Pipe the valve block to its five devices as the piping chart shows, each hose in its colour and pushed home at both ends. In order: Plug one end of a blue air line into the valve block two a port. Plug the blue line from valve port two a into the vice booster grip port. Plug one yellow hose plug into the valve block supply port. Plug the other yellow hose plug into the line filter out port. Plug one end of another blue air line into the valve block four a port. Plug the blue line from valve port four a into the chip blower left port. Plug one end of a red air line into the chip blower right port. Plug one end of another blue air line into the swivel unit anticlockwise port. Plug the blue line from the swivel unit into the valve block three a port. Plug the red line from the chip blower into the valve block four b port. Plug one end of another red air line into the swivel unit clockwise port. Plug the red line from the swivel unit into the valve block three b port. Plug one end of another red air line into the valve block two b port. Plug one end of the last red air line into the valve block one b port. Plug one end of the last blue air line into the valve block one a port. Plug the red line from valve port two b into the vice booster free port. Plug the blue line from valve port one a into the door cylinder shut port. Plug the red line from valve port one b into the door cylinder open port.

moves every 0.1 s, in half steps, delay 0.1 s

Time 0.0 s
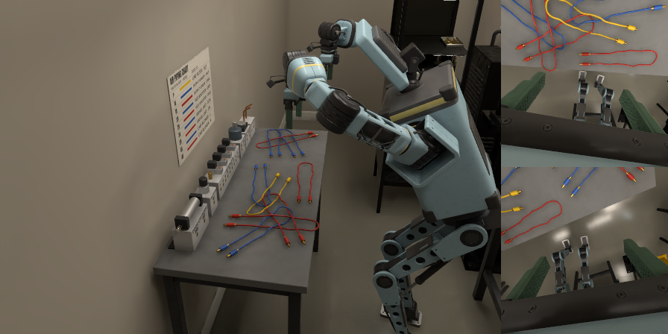C529 R581641687500600500536500593110e645608725 L537645595500600501537499593110e560610524

hold
B502502501
B506506503
B512512506
B518519508
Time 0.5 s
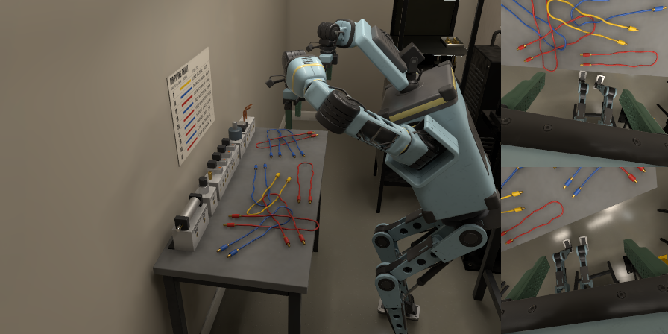C529 R579641686500600500536500593110e643608725 L535645594499600501536500593110e559610523

B523524511
B527529513
B530532515
B532534516
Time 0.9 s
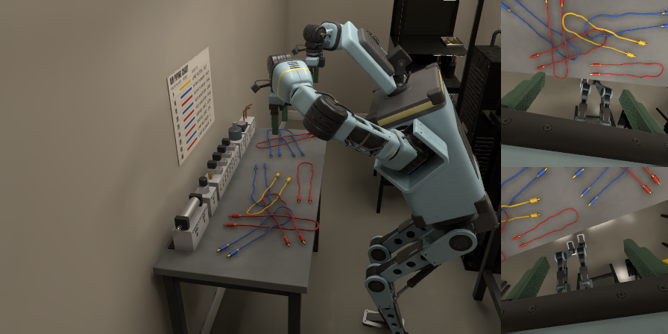C529 R562641676500600500533500595110e627608718 L521645583499600501533499594110e549610514

B534536517
B534536517
B533536517
B531533516
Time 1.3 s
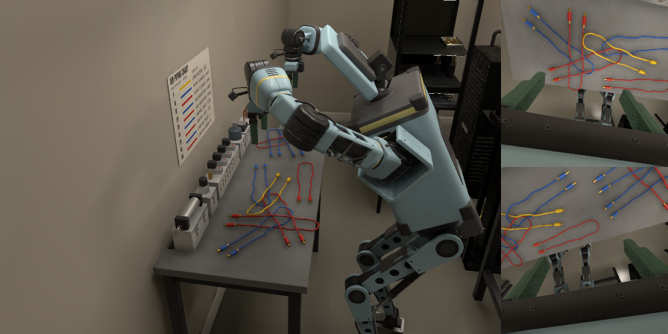C529 R539641662500600500528500596110e602608707 L503645566500600501528499596110e535610499

B529530514
B525526512
B520521509
B514514507
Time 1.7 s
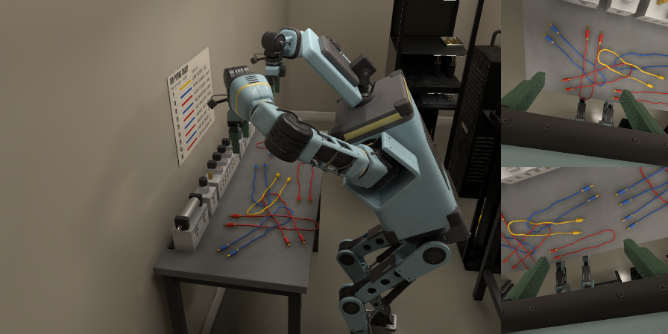C529 R520642649501600500524500597110e581608696 L488645552500600501524499597110e523610486

B508508504
hold
hold
hold
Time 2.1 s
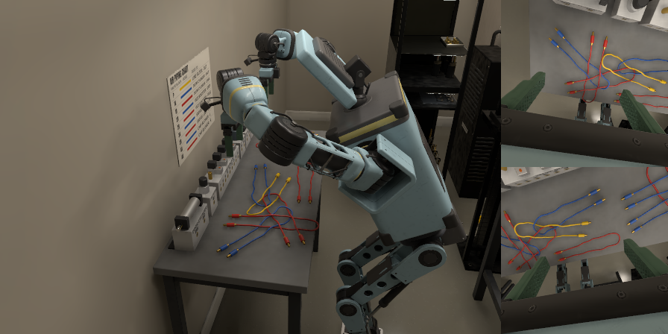C529 R516641646500600500523500597110e574608692 L485645548500600501523499597110e519610481

hold
hold
R500496500e492512503 L500498500e492510501
R502482500e467540509 L502482502e470538505
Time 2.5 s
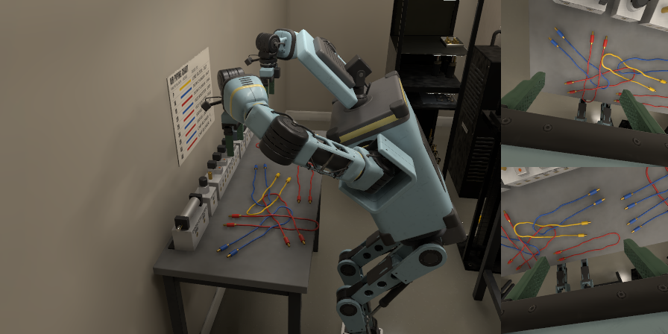C529 R517641646500600500523500597110e574608692 L486645548499600501523499597110e519610482

R502468500500500502500e449552508 L502466502500500502500e459552511
R498462502e466522501 L498460500e465538517
R498468500e488488497 L500466500e483510513
R500482500500500498500e498484496 L500484500500500498500e493496509
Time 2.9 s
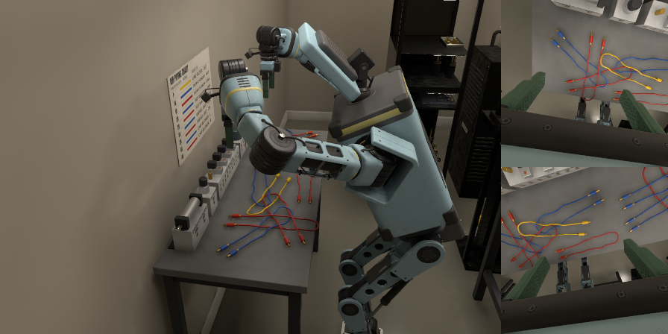C529 R517634646499600500523500597110e567615694 L485638548499600501523499597110e512618484

R500498500 L500498500
L498508500
hold
hold
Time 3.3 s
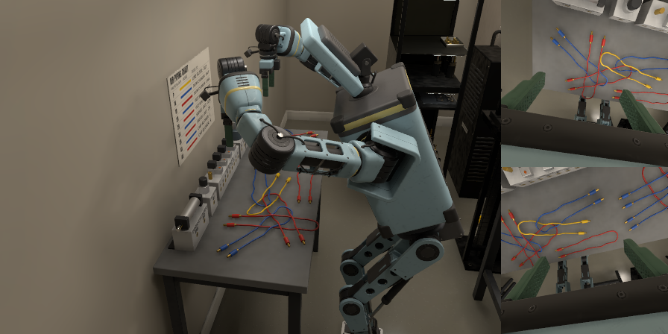C529 R516634646500600500523500597110e567614693 L485637548499600501523499597110e512618485

hold
E494502
E479505
E465509
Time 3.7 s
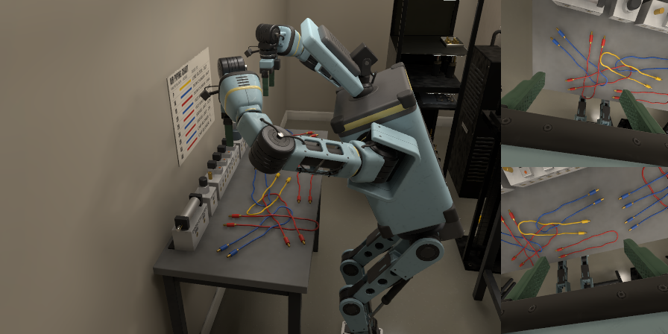C529 R517633646500600500523500597110e567613693 L486637548499600501523499597110e512617485

E465509
hold
hold
hold
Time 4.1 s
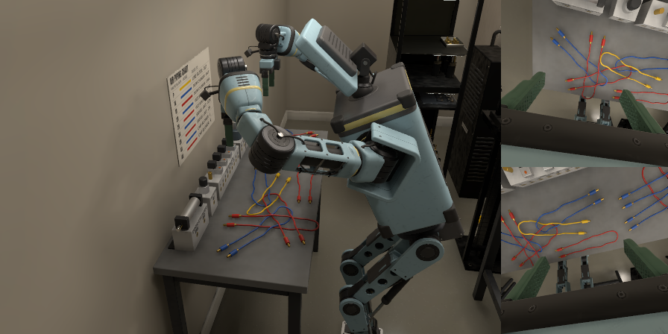C529 R517633646500600500523500597110e567613693 L486637548499600501523499597110e512617485

hold
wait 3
R498512482483506498500e510500508 L506512515514494490500e505500486
R496522464464514496500e521502518 L513522528530486481500e510502471
R494522456455518494500e524510523 L516524535538482477500e512510462
